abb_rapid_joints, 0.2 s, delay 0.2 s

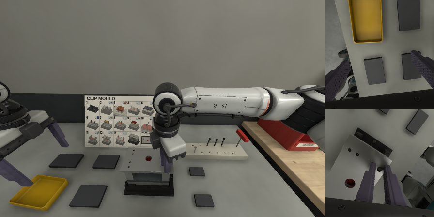R joints 100 17 -89 104 -80 91 -25, 383 -14 160, 0 0 -100, -92 -38 0, 17. L joints 133 75 -124 110 -78 93 -60, 393 394 179, 0 0 -100, 100 -4 0, 128. Torso joints 394. Base. Camera 160 -1 526, 86 -1 -51, -1 -100 0
T_ROB_R: MoveAbsJ [99.6,16.8,-89.2,103.7,-80.2,91.4,-25.2], vmax, fine, tool0;
T_ROB_R: g_MoveTo 16.7;
T_ROB_L: MoveAbsJ [132.6,75.0,-124.2,109.8,-77.9,93.3,-60.1], vmax, fine, tool0;
T_ROB_L: g_MoveTo 128.0;
Set_torso [393.9];
Set_base [0.0,0.0,0.0];

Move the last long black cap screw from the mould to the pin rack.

T_ROB_R: MoveAbsJ [102.0,17.2,-91.9,104.0,-78.4,88.6,23.1], vmax, fine, tool0;
T_ROB_L: MoveAbsJ [132.6,75.1,-124.2,109.9,-78.0,93.1,-60.2], vmax, fine, tool0;
Set_base [0.1,0.0,0.0];
